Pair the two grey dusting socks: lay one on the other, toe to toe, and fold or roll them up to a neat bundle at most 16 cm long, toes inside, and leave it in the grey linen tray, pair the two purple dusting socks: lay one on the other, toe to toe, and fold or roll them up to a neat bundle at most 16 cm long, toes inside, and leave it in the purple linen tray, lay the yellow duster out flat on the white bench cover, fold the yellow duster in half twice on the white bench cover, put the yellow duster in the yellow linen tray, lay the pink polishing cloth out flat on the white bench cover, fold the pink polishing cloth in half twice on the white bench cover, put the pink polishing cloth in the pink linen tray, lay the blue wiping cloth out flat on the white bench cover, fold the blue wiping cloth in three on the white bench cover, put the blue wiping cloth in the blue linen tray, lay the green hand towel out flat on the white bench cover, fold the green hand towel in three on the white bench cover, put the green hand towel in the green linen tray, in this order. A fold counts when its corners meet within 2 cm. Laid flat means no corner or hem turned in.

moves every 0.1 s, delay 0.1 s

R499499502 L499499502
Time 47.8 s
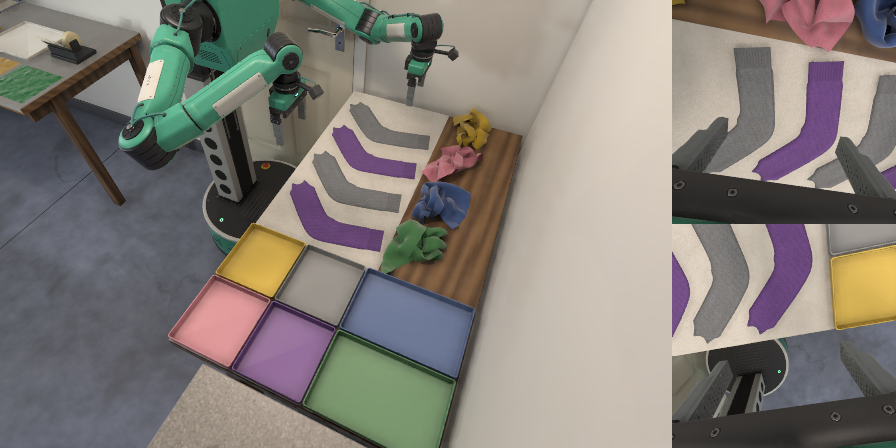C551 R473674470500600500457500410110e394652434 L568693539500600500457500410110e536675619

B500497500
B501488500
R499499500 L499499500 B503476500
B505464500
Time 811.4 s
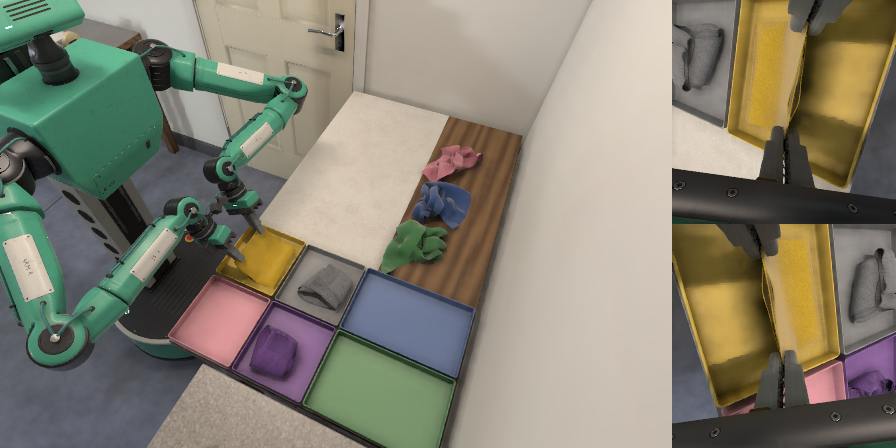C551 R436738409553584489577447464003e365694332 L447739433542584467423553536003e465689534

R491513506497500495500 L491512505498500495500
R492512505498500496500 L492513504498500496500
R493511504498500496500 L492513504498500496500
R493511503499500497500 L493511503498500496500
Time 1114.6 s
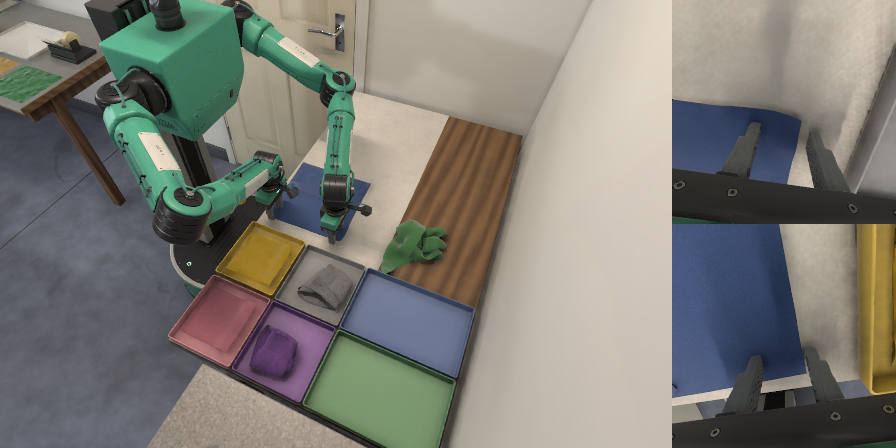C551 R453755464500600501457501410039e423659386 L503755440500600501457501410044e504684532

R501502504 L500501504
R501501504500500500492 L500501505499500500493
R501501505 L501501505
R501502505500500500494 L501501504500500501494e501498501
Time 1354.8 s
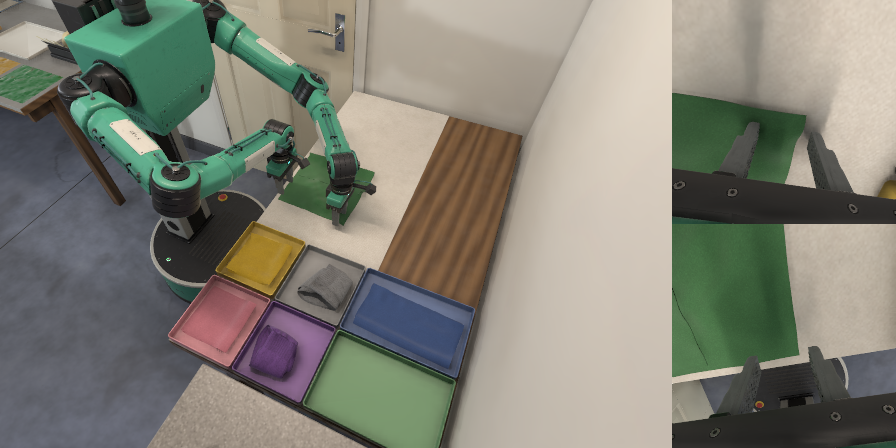C551 R462741481500600500457500409049e414661405 L506753458496600493458492410050e481696551

L504476509510500495500
L503483507508500496500
L501493503
hold
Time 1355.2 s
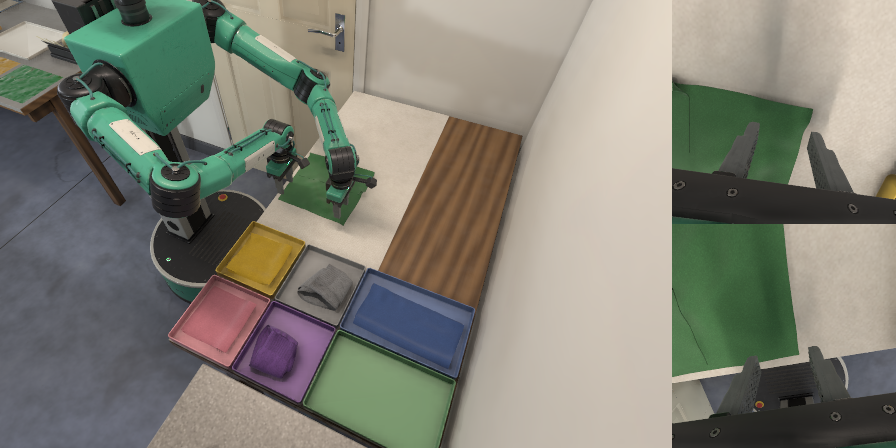C551 R462741481500600500457500409049e414661405 L507745460501600503458503410050e483691549

hold
L502498507
L506498514
L510499521
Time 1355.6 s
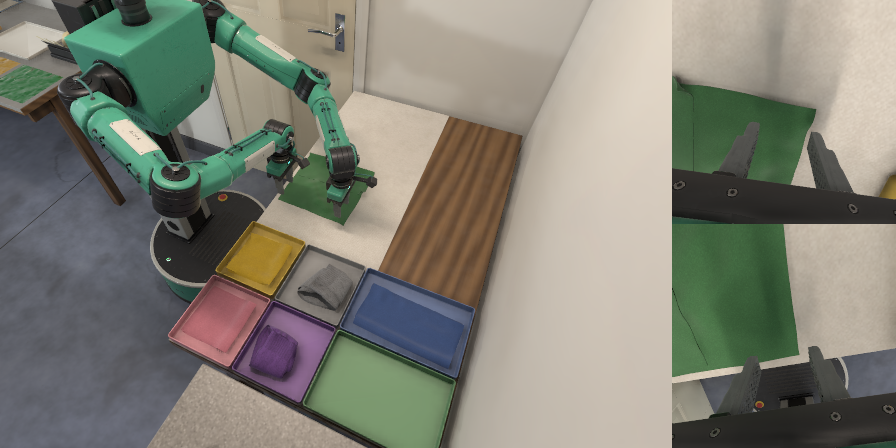C551 R462741481500600500457500409049e414661405 L508745462501600503457503410050e483691549

L513499525e509499521
L515499529499500501500
L517499531
L517500532499500501500
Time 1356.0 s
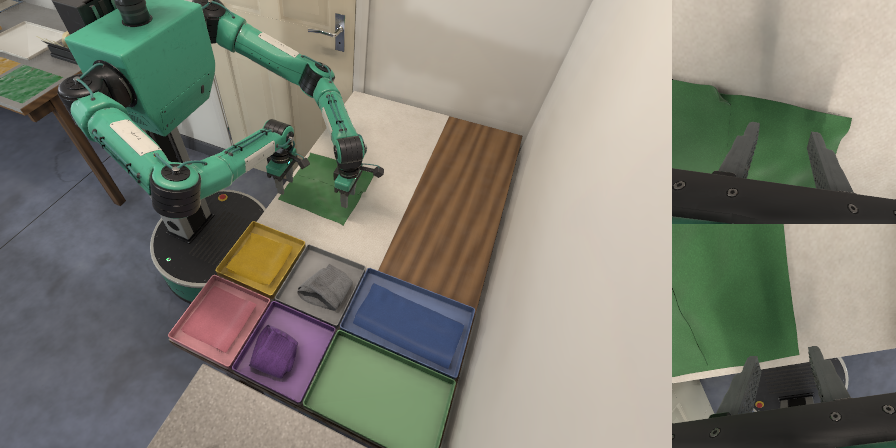C551 R462741481500600500457500409049e414661405 L515745474500600502457502410050e488692562

L516500531
L515500529499500500500
L515499526499500500500
L512499522
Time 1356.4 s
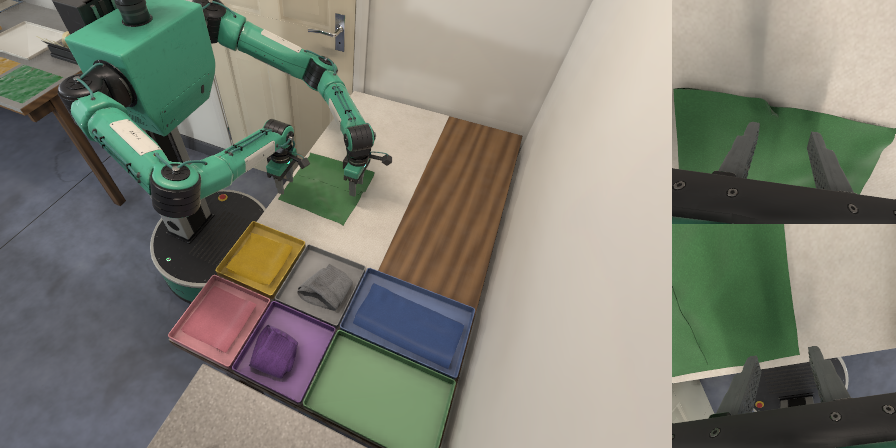C551 R462740481500600500457500409049e414661405 L521746485500600501457501410050e489692571

L508499518
L503500510
hold
L499499500500500500500
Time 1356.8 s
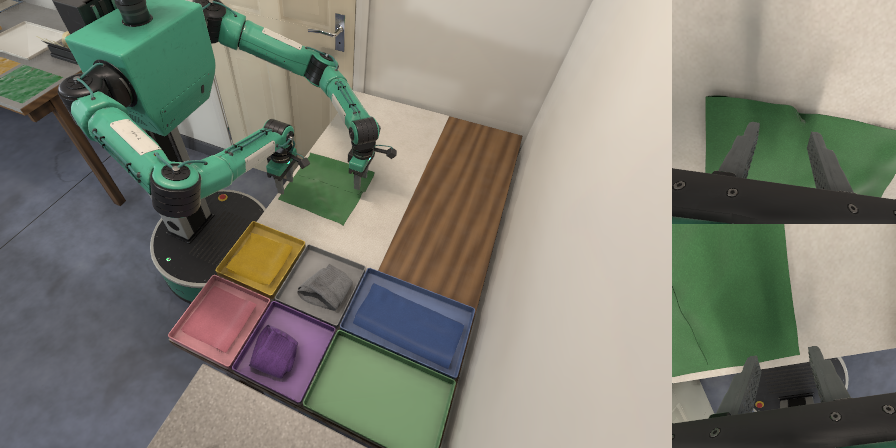C551 R462741481500600500457500409049e414661405 L524746490500600500457500410050e490693577

hold
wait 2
L497503498499500501500e500499498
L495506495497500501500
L494509492496500501500
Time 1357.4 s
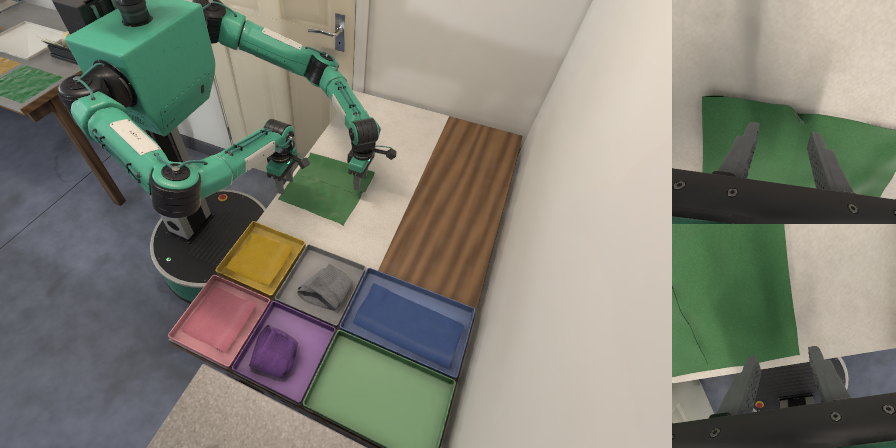C551 R462741481500600500457500409049e414661405 L524747490499600499457499410050e490692577

L493511491495500502500
L493510492496500502500
L495508492496500501500
L498504491
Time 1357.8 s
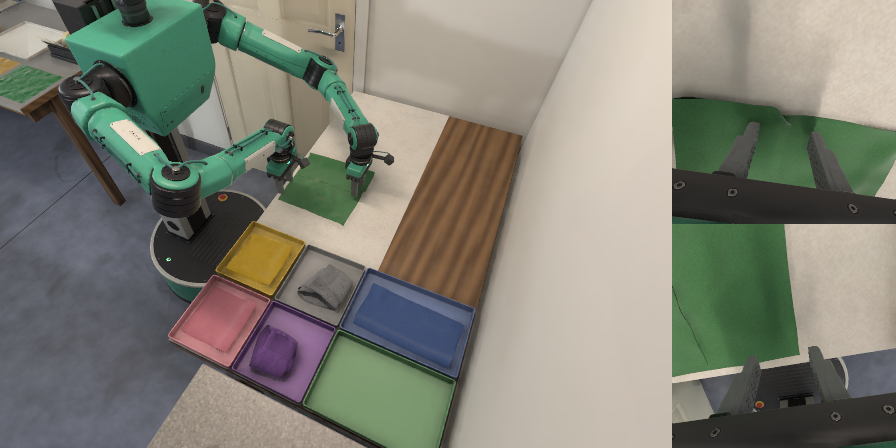C551 R462741481500600500458500409049e414661405 L521751486497600493457493410050e489695577

L499502490
L500500488
L501501488
L501501489
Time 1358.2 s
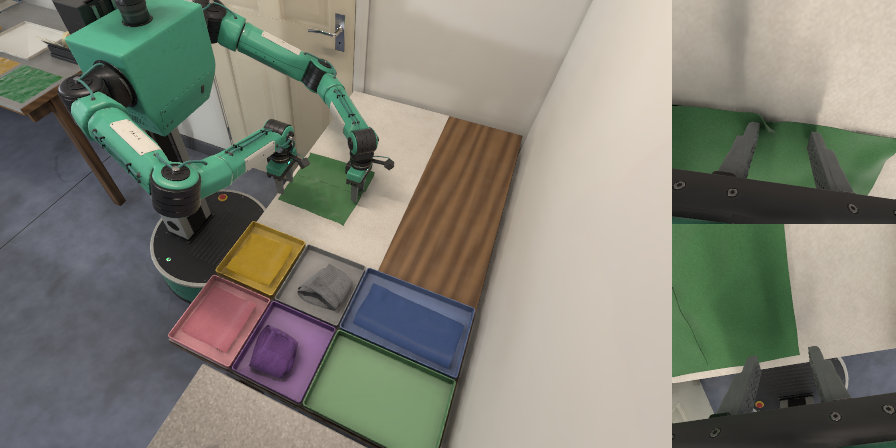C551 R462741481500600500457500409049e414661405 L521752482496600492457491410050e488696573

L501501491
L500500493
L500500496
L500501499
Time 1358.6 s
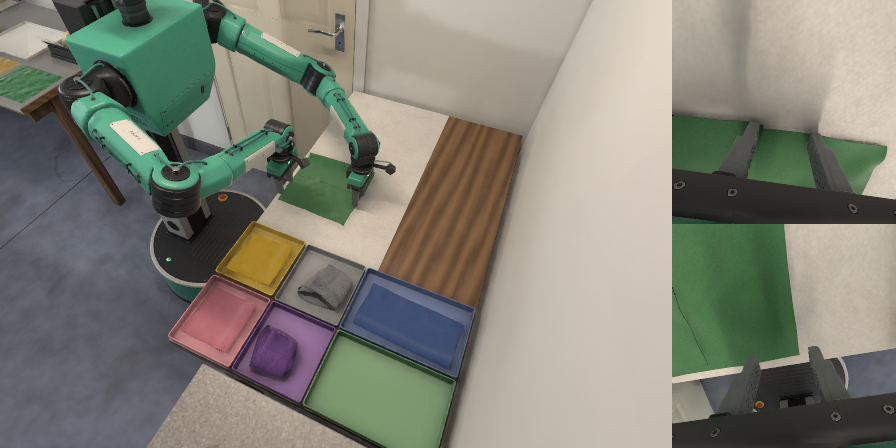C551 R462741481500600500457500409049e414661405 L522753478496600492457491410050e487696568

hold
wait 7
L499499500
L499496500
L499491500
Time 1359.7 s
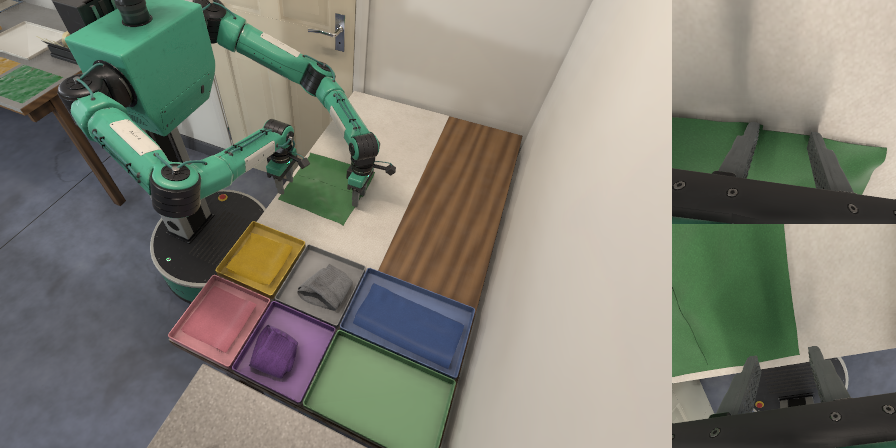C551 R462741481500600500457500409049e414661405 L522753478497600492457491410050e487696568

L497483502502500499500
L495479504505500498500
L496485503
L497494501
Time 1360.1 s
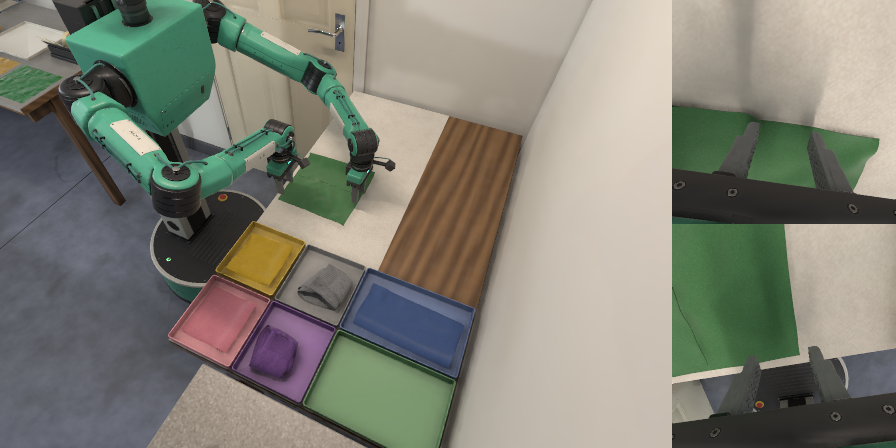C551 R462741481500600500457500409049e414661405 L522748478498600495457495410050e488693568

hold
hold
hold
R498499499 L498499499 B500502500
R497499496 L497499496 B500505500
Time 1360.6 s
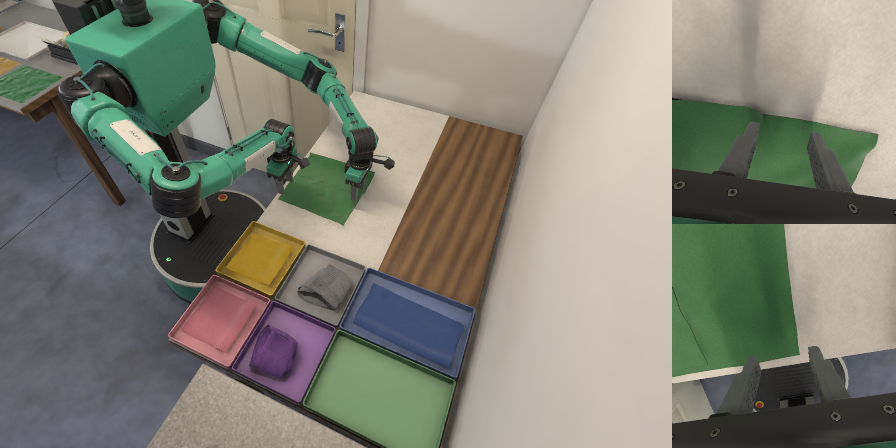C551 R462741481500600500457500409049e414661405 L521747478498600496457496410050e488693568

R496499494 L496499494 B500508500
R495500492 L495499492 B500510500
R494500490 L494499490 B500512500
R493499488 L493499488 B500514500
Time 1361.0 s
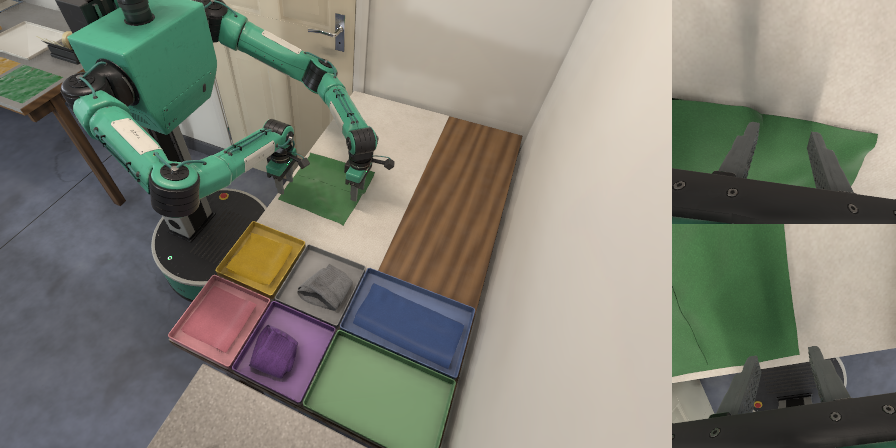C551 R462741481500600500458500409049e413661406 L521747478498600497457496410050e489693568

R493499488 L493499488 B500515500
R493499488 L494499489 B500515500
R494499490 L494498490 B500514500
R495499491 L494498491e498496489 B500512500
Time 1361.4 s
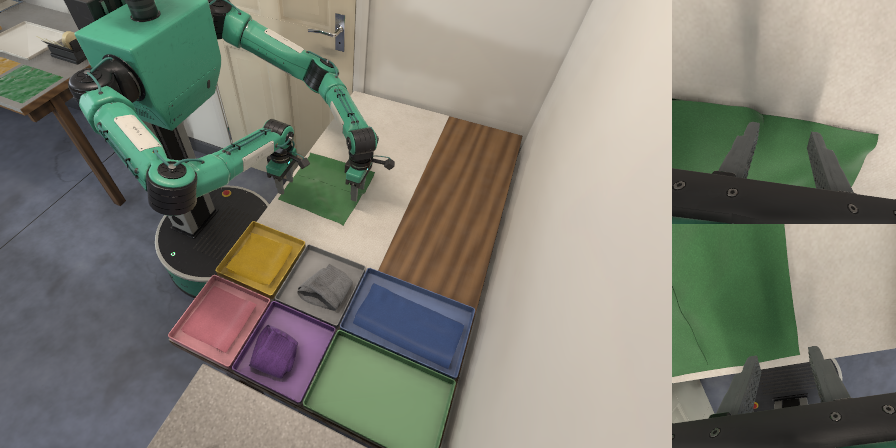C551 R462741481500600500457500409049e411661408 L521747479498600497457496410050e491693569

R495499493 L495499493 B500509500
R496499495 L497499496 B500506500
L497500498
hold
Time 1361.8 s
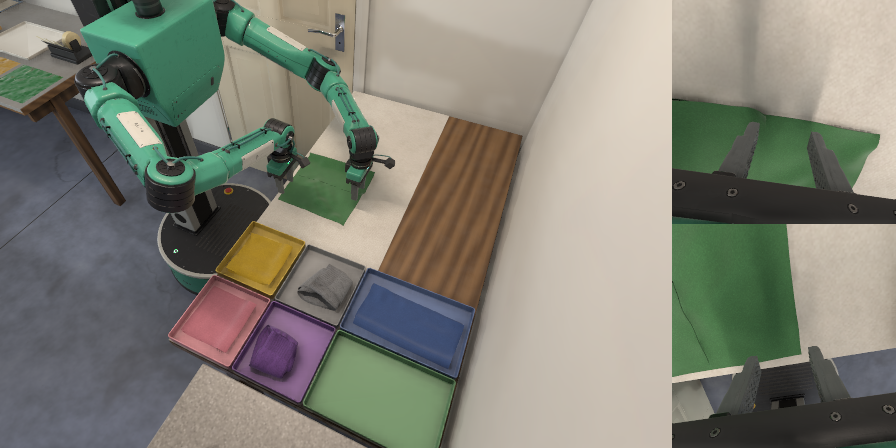C551 R462741482500600500457500409049e410661409 L521747479498600496457496410050e492692569

L499499500
hold
hold
hold
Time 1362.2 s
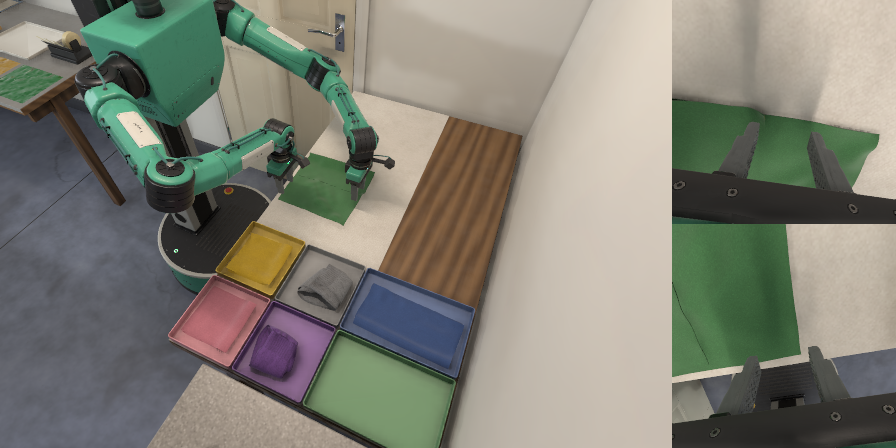C551 R462741482500600500457500409049e410661409 L521747479498600497457496410050e492692569

R499502501 L495499495
R498506501 L490499488501500499500
R498509501501500500500 L486499481502500499500
R499511501501500499500 L483500478502500499500
R499512501501500499500 L481501475502500499500
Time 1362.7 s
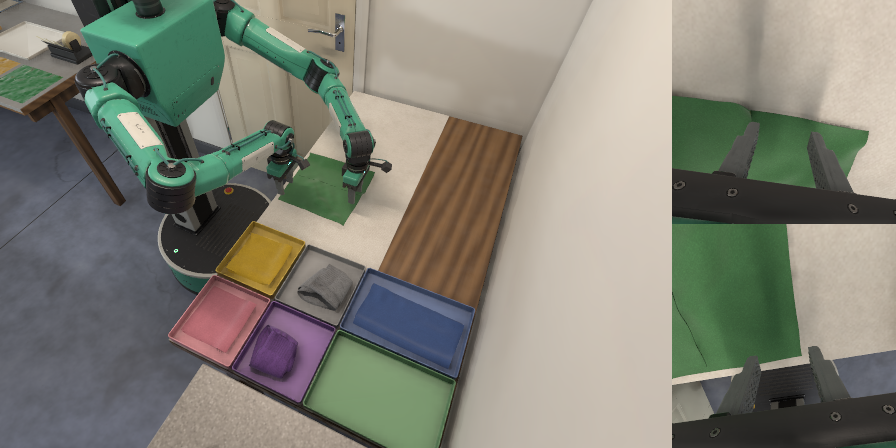C551 R462743482500600500457500409049e410662409 L518747474499600498457498410050e490691564

R498513501501500499500 L480502474502500499500
R498513501 L480504475502500498500
R498513501501500500500 L483507478502500498500
R499510501 L487510483
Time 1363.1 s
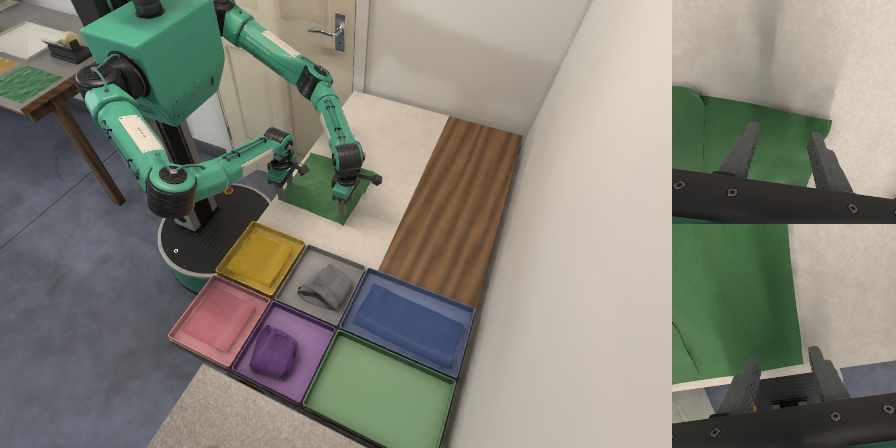C551 R461749482501600502458502409049e410666409 L510748463500600501457501410050e484691553

R499508501501500499500 L491510489501500499500
R500504501 L495506495
L497501499
hold
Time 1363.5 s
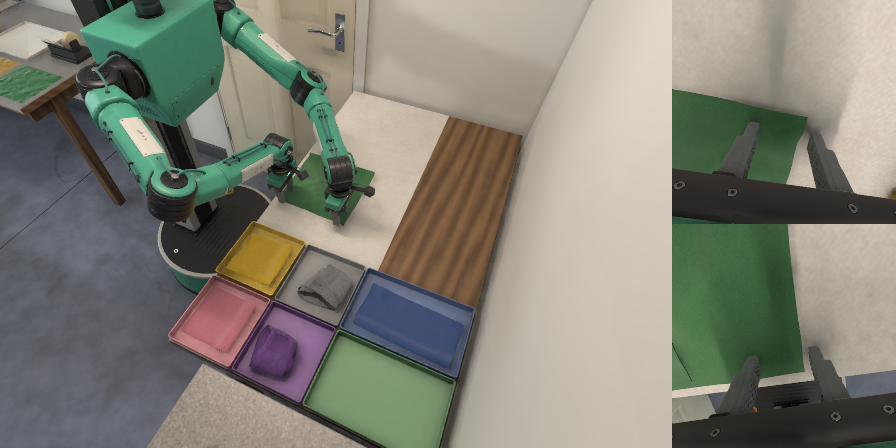C551 R461752482502600503458504410049e409668408 L506752457502600503457504410050e480691545

hold
R499502501 L499503501
R499505501 L499506500
R500506501 L499507500
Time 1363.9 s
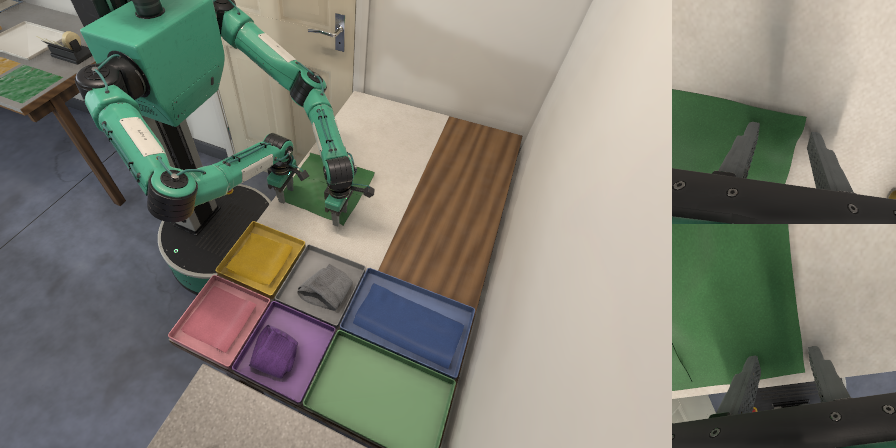C551 R461753482502600503458504410049e409669408 L506753457502600503457503410050e480691546

R500504502500500500495 L499505501500500500494
R500502503 L499503503
R501501503500500500494 L500502504500500500494
R501501504 L501502506501500500500
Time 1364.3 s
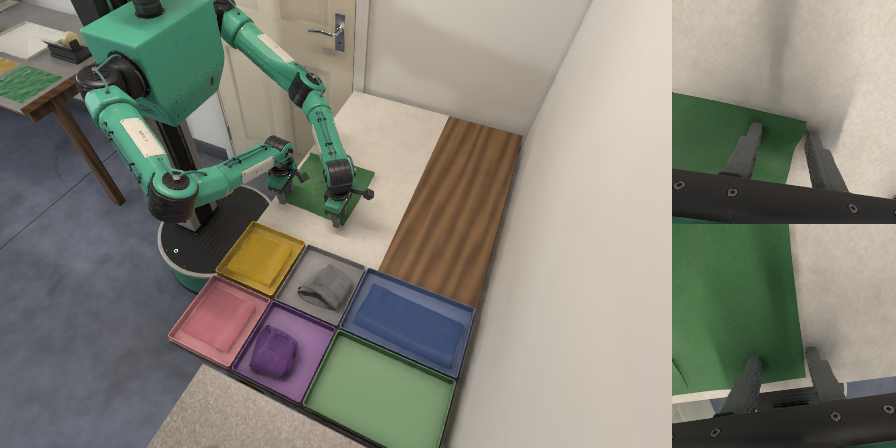C551 R461755482502600503458503410044e409670409 L506755457502600503457503410044e479692545

R502501505501500500492 L502502506501500500492
R502501506501500499500 L502502507
R502501506501500499494 L502502507502500499494
R502500506e502499501 L503502507
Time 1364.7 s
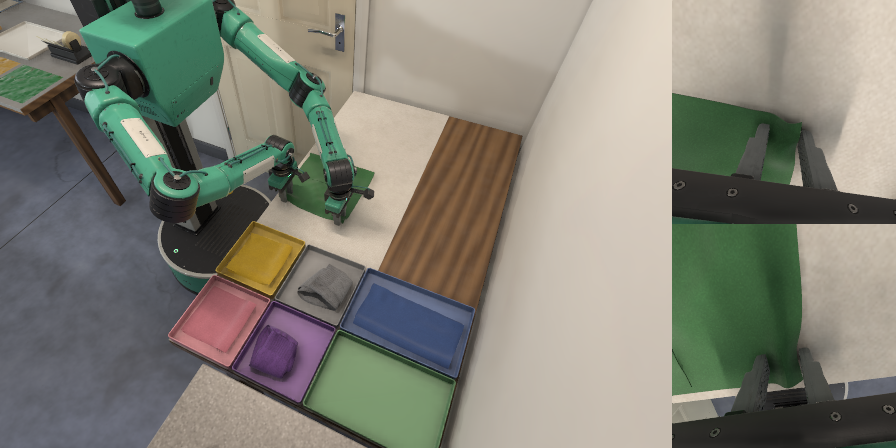C551 R462755483502600504457504410031e410670409 L506755458502600503457504410030e479692546

R502500504502500499500e501499501 L502502506
R501500503 L502502506
hold
hold
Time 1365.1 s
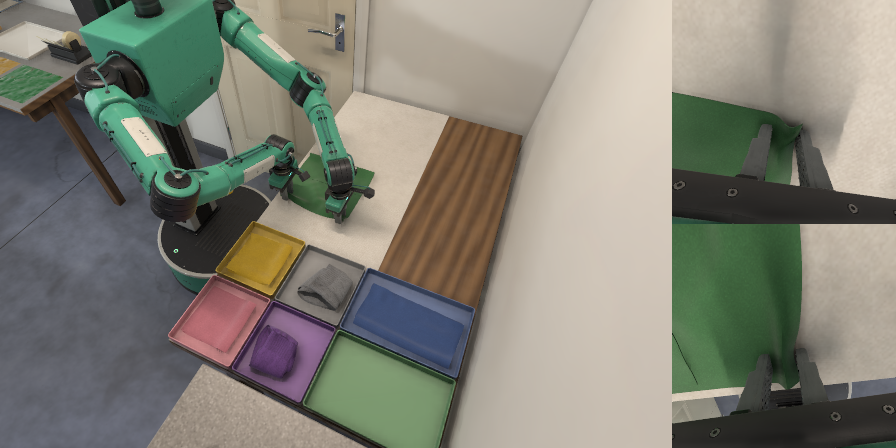C551 R462755484503600505457506410025e410670410 L507755459502600504457505410025e480692546

R501501503501500500494 L502502506502500499494
R501501505501500500490 L502502507502500499490
R502501506 L502502507
R502500506500500499492 L502502507501499500492
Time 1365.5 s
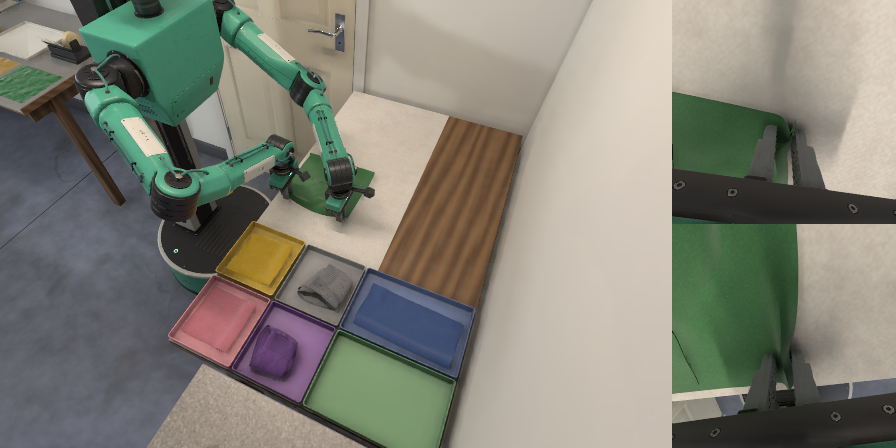C551 R462755485502600506457506410015e410670410 L507755460503600505457506410016e480692547

R502500506500500499492 L503502507
R501501505500500500495 L502502505500500500495
R501500504 L502502506
R501500504
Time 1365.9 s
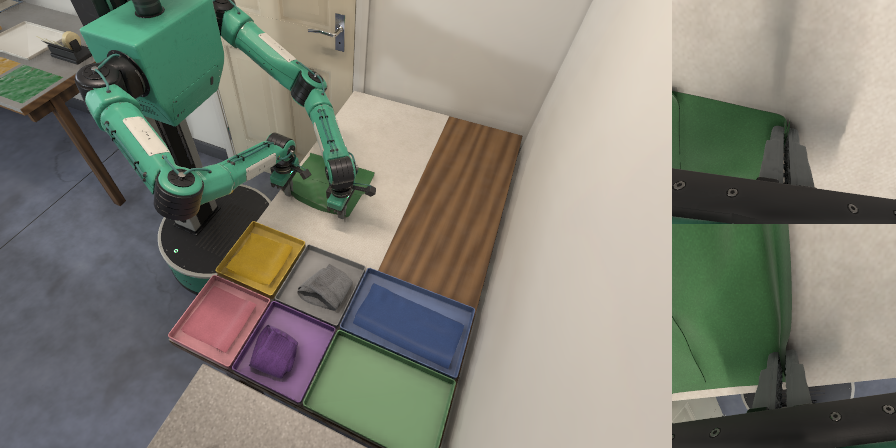C551 R463755487503600506458506410003e412670411 L508755461503600506458506410003e480692548

R501500504 L501502505
hold
hold
hold
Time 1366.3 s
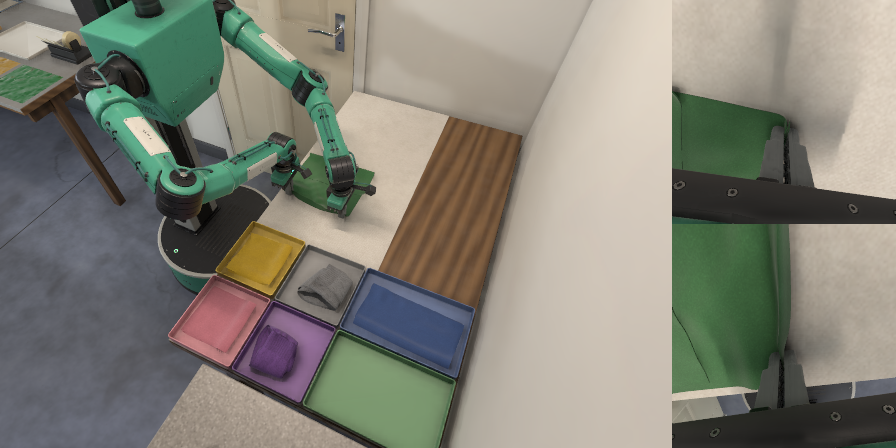C551 R464755487503600506457506410003e412670412 L508755462503600505458506410003e481693549

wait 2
R499495501498500501500 L501495503499500501500e504496502
R499488501497500501500 L501487503498500501500
R500482503496500502500 L502479504496500502500
R501478505496500502500 L502475506495500502500
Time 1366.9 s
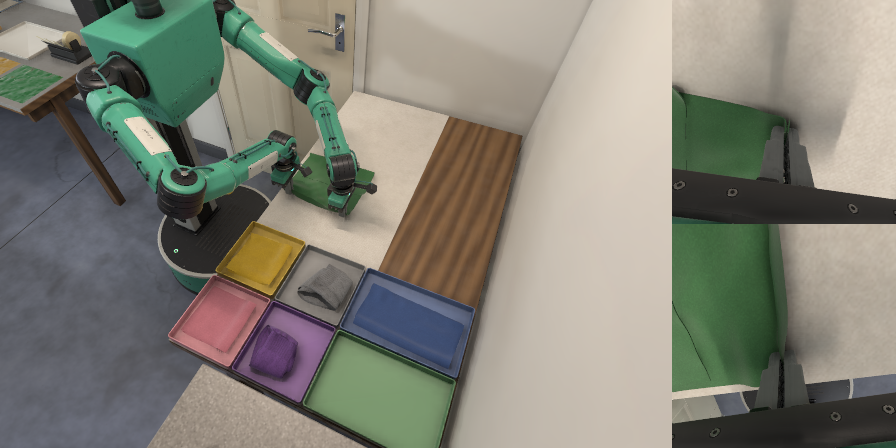C551 R464753488502600504458504410003e413669412 L509753463502600504458505410003e483692550

R503478510 L504475513
R505481515e512489509 L505476517500500500500
R507484515 L506480517
R506487513501500500500 L506485515501500500500
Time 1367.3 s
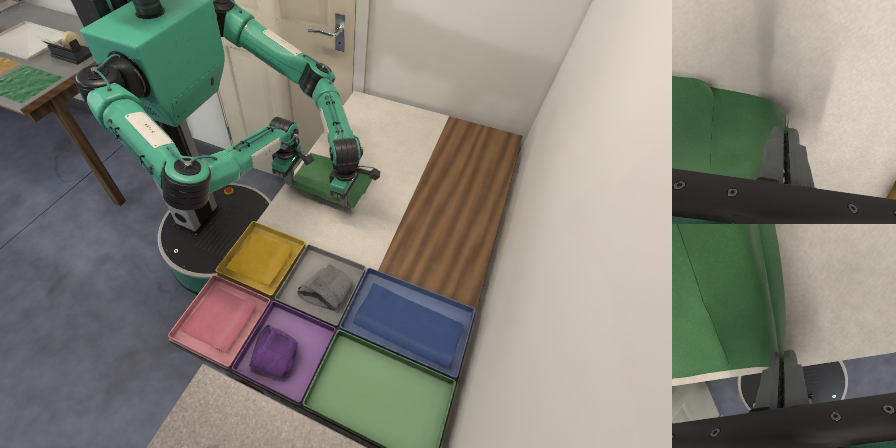C551 R465744492500600501458501409003e419663416 L511742468501600500458501409003e489689559

R503492508 L504492509501500500500
R500497504
hold
hold
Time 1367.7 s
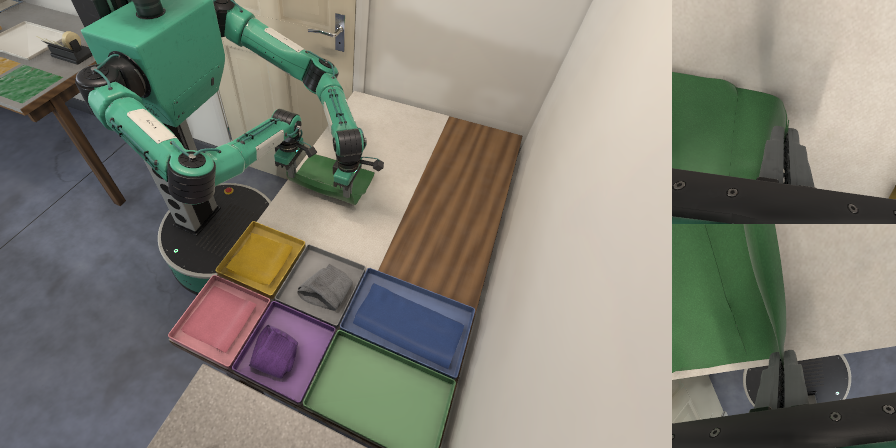C551 R467741495500600502457502409003e420663417 L512739470501600502458502409003e490689560

hold
hold
R501498505499500500500 L501497505499500501500
R503497509498500500500 L504495509498500501500
R505496512497500501500 L506495513497500501500
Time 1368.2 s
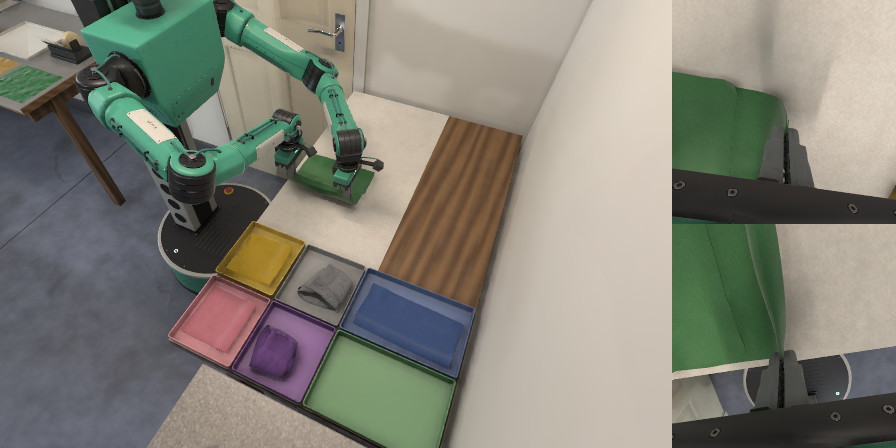C551 R467741495500600501458501409003e420663418 L512739471501600501458501409003e490689561

R506496513496500502500 L506495515496500502500
R506496515495500502500 L506495516495500502500
R506497515495500502500 L508496517495500502500e506501521
R506498515493500503500 L508498517494500503500
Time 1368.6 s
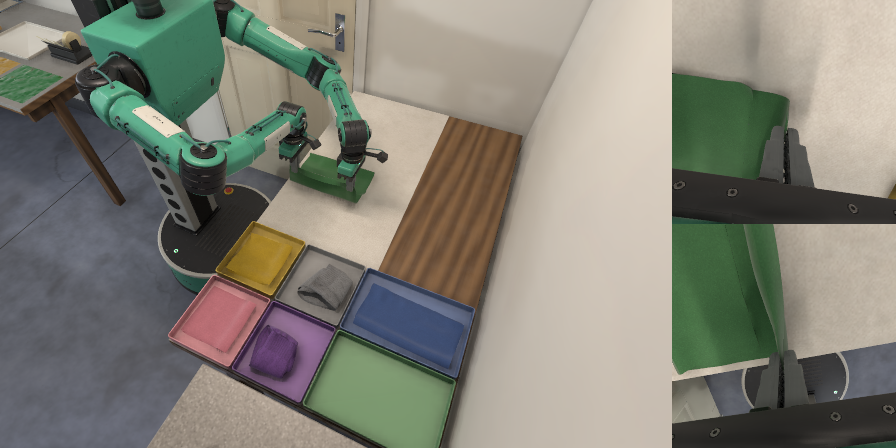C551 R469740500498600496458496410003e426662424 L515737476498600496458495410003e492690569

R506499516492500504500 L508498517492500504500
R507500516491500504500 L508500518491500504500
R507500516491500504500 L509501518491500504500
R506501515492500504500 L508502517492500504500
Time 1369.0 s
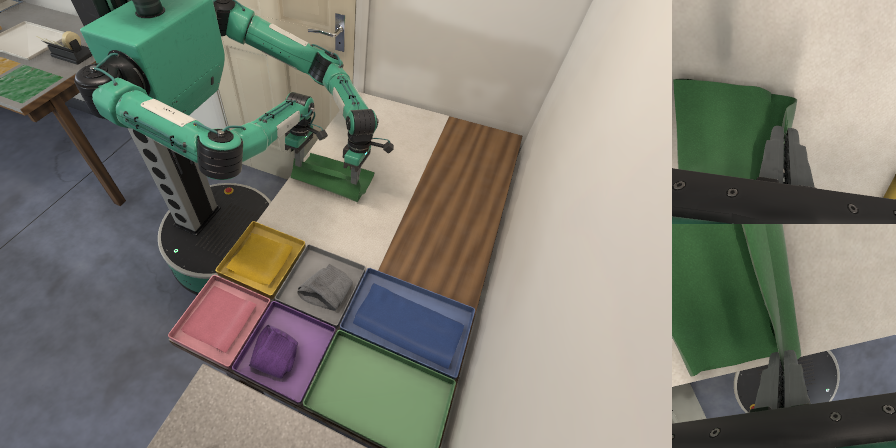C551 R472739507493599485458484411003e434661436 L519737483494599485458484411003e494693580

R505502514492500503500 L506503517492500504500
R505503513492500503500 L506503515492500504500
R504504512492500503500 L505504513492500504500
R504504511493500503500 L506505512493500503500
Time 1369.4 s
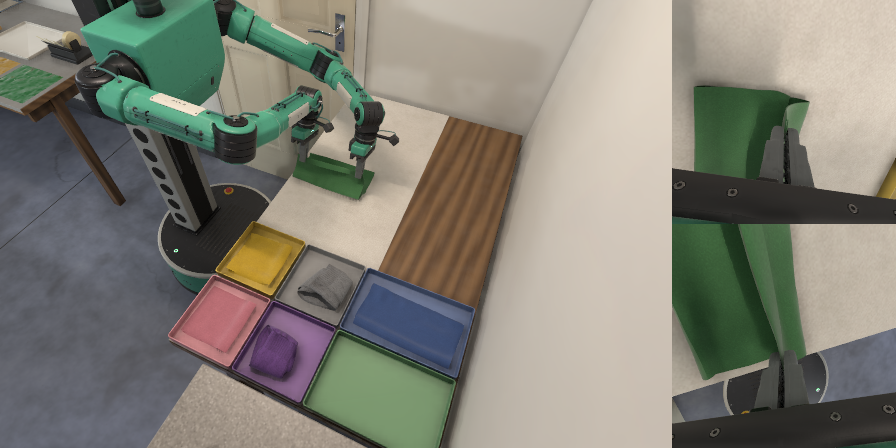C551 R475740513488596474459471413003e441661448 L522738490488596474459471413003e494697591

R503504509494500503500 L505506511494500503500
R502503508495500502500e507501521 L504504509495500502500
R502503507496500502500 L502503507496500502500
L500501504497500501500
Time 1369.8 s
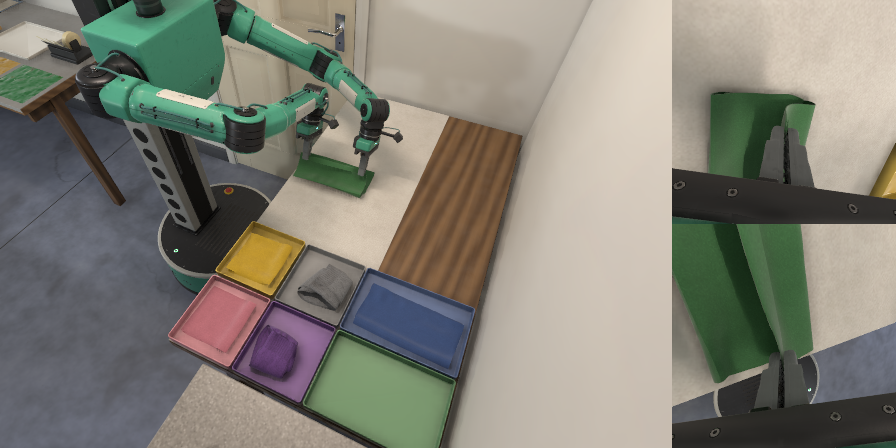C551 R477742517484592465461462417002e444662458 L525741495484592465461462416003e493700597

hold
hold
hold
hold
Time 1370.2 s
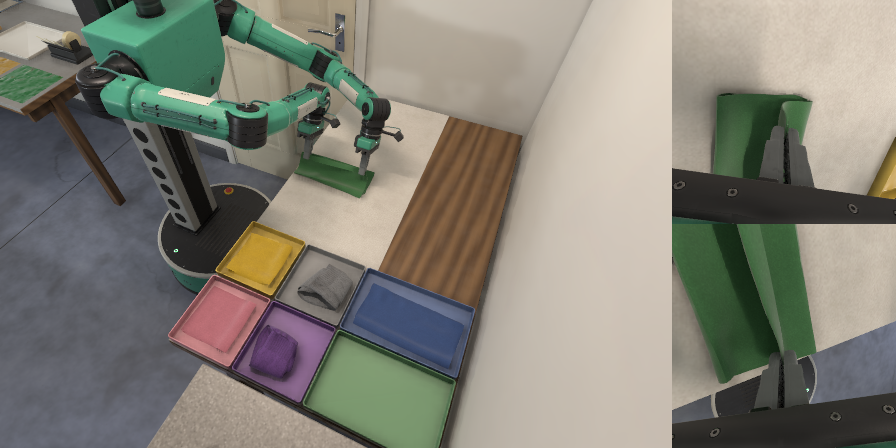C551 R478743518483591463461460417002e445662461 L525741496483591463461459417003e492701599

hold
R498500499499500500500 L499499499
L498499498
hold
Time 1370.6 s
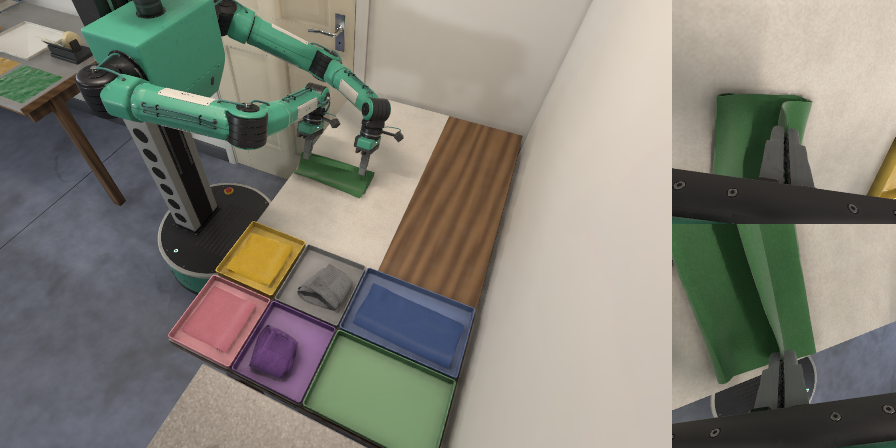C551 R478743518483591463461459418002e445662461 L525741496483591463461459417003e493701599

hold
hold
R500501502 L500501502499500500500
R501503504499500501500 L501503505498500501500
R501505506497500501500 L503505509498500501500
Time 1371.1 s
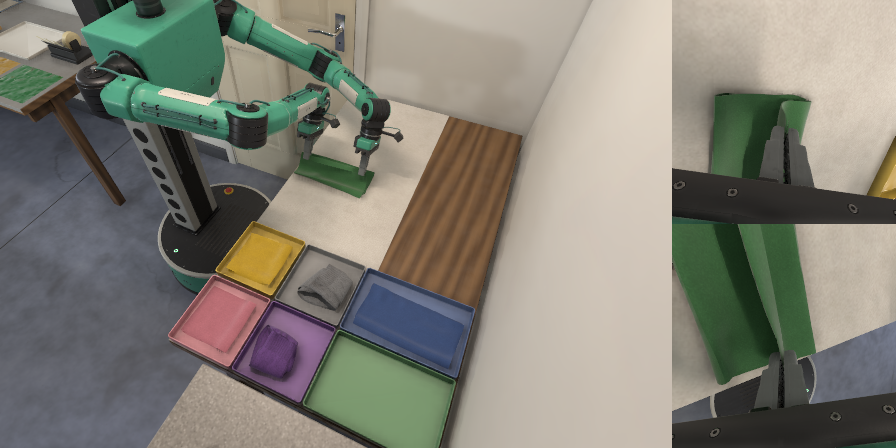C551 R478743518483591463461459418002e445662461 L525741496483591463461459418003e492702599

R501506507497500501500 L503507510497500501500
R501507508497500501500 L503509509497500501500
R501508507498500501500 L503511509498500501500e498502507
R502509506 L503511508499500501500
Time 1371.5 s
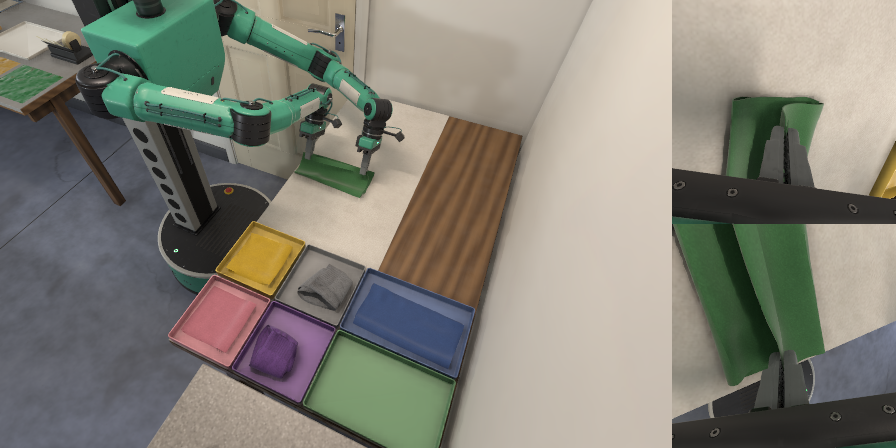C551 R479746521481589459462455419002e447665467 L527745500481589459462455419003e491704603

R502510505499500500500 L503510507
R501508505 L502510505499500500500
R500506504499500500500 L501507504
R499503502 L500504502
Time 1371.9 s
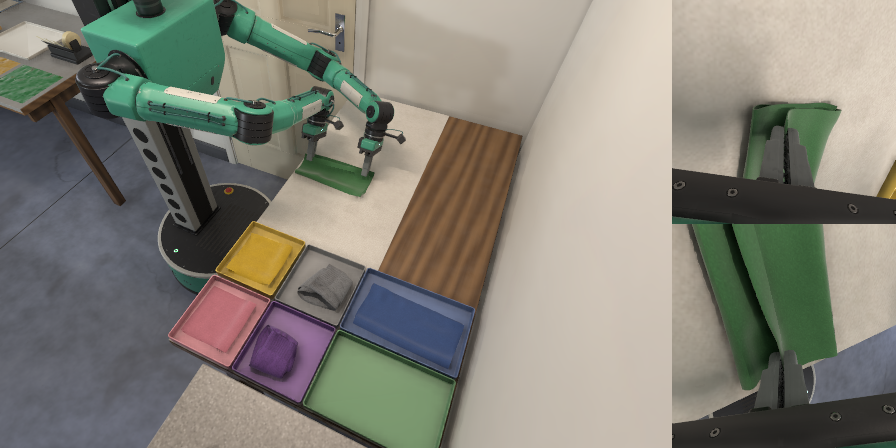C551 R480751524480588458462453420002e447668472 L529750503480588458462453420003e490705606

R499501501
hold
L499499500
R498499500501500500514 L499499500500500500514
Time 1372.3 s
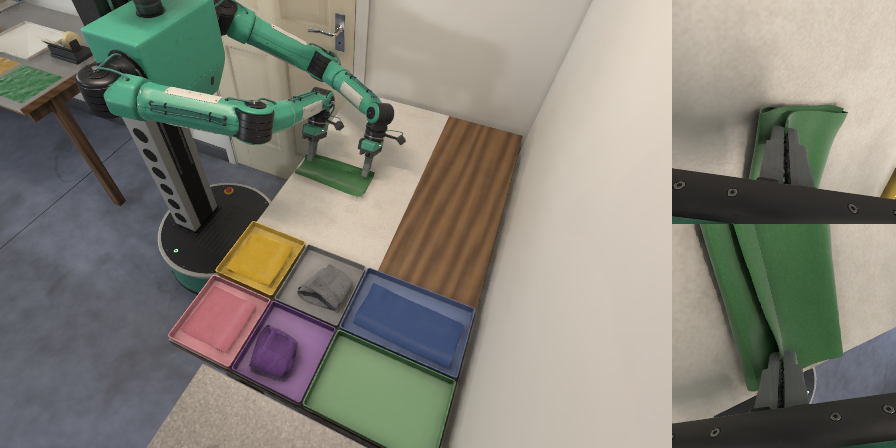C551 R480751524480588457462453420002e447669473 L529751504480588458462453420003e490705606

R499499501506500498506 L500499502505499497506
R500498501511500495513 L500498504511500494513
R501498501515500493500 L499498504515500493500
R501498503516500492517e493499470 L500498504516500493516
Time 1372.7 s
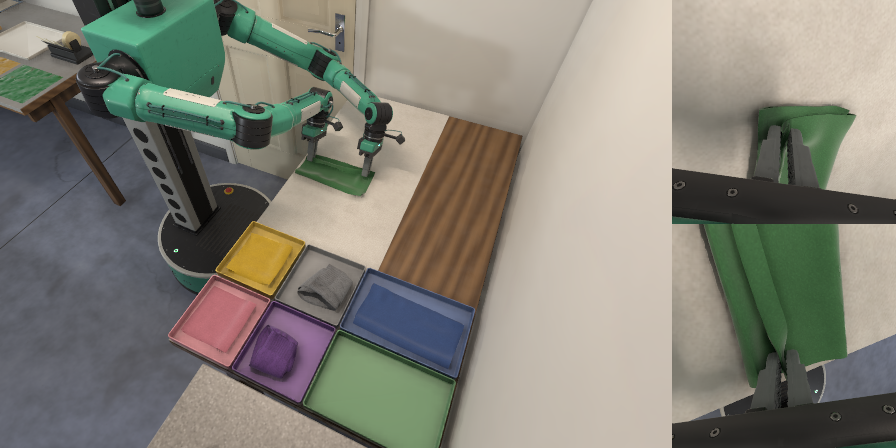C551 R481751525484593467460463416015e446669468 L529751505485593467460464416016e491703605

R502498505515500493500 L501498505515500493500
R502497506514500493509 L503497506514500493509
R501499506514500494500 L502498507513500493500
R502499505513500494508 L501498505513500494507
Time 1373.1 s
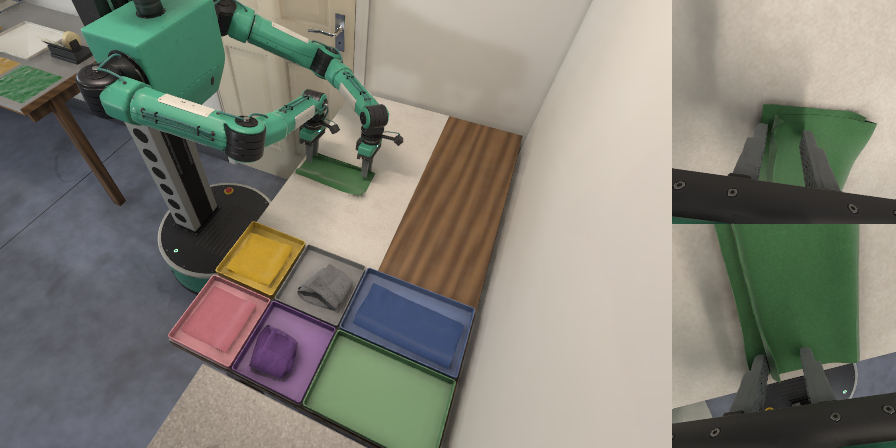C551 R482751527495599490458489410033e442670454 L530751508496599490458489410034e494698598

R502499505512500494500 L501499504512500494500
R501499505511500495505 L502499504511500495505
R500501504510500496500 L501500505510500495500
R500501503508500496500 L500499504509500496500
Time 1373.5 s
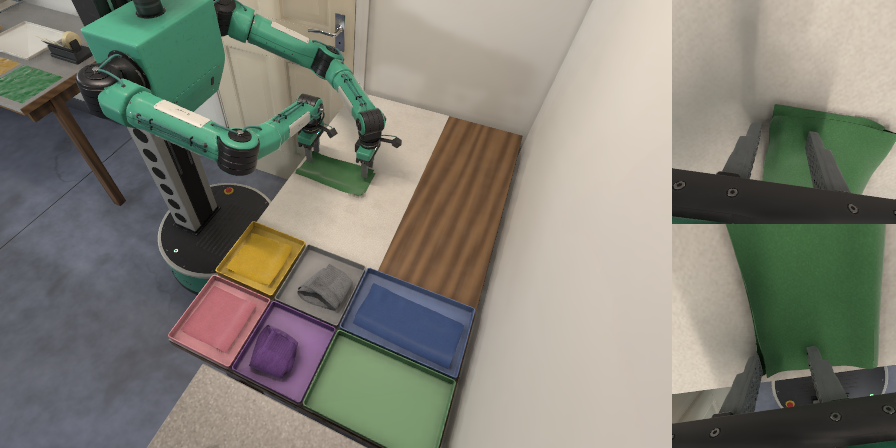C551 R483751529502600505458505410046e439672448 L531751509502600504458505410046e495696594

R500500501505500497500 L499500502
L499499500502500499500
R499499500
hold
